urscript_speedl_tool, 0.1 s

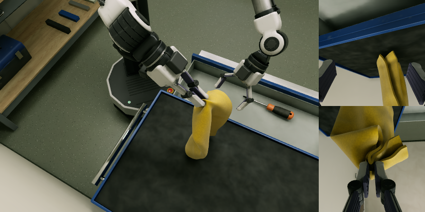R 67 504 294, 67 64 -38, 49 0 87, 7. L 189 720 418, -50 79 -36, 57 -1 -82, 96. Camera 1766, -5 88 48, 100 5 0

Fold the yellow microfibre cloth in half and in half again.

speedl(in_tool([0.000, 0.000, 0.000, 0.00, 0.00, 0.00]), a=5) # right
rq_move(237) # right
speedl(in_tool([0.000, 0.000, 0.000, 0.00, 0.00, 0.00]), a=5) # left
rq_move(1) # left
